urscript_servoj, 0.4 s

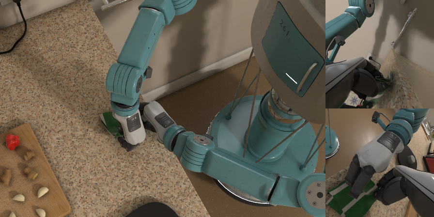R joints 84 2 -73 48 75 -76 -55, 603 -25 940, 22 -36 -91, -3 93 -38, 1, tips 16 40 123, 21 56 124, 4 56 125. L joints 71 27 -84 84 115 -18 -69, 546 -47 929, 36 -46 -81, -3 86 -50, 1, tips 15 -39 123, 21 -54 125, 4 -57 124. Torso joints 316. Camera 788 434 2094, -24 -37 -90, -88 47 4
servoj([1.4619, 0.0341, -1.2804, 0.8381, 1.3065, -1.3194, -0.9576]) # right
rq_move(253) # right
set_thumb([0.016, 0.040, 0.123]) # right
set_index([0.021, 0.056, 0.124]) # right
set_middle([0.004, 0.056, 0.125]) # right
servoj([1.2323, 0.4680, -1.4730, 1.4579, 2.0031, -0.3057, -1.2072]) # left
rq_move(252) # left
set_thumb([0.015, -0.039, 0.123]) # left
set_index([0.021, -0.054, 0.125]) # left
set_middle([0.004, -0.057, 0.124]) # left
set_torso([0.316])

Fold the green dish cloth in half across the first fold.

servoj([1.4404, -0.0062, -1.2864, 0.7839, 1.2903, -1.2852, -0.9725]) # right
rq_move(255) # right
set_thumb([0.016, 0.045, 0.121]) # right
set_index([0.021, 0.054, 0.123]) # right
set_middle([0.004, 0.055, 0.124]) # right
servoj([1.2027, 0.4774, -1.4468, 1.4528, 2.0106, -0.3228, -1.2423]) # left
rq_move(255) # left
set_thumb([0.016, -0.045, 0.121]) # left
set_index([0.021, -0.049, 0.123]) # left
set_middle([0.004, -0.056, 0.124]) # left
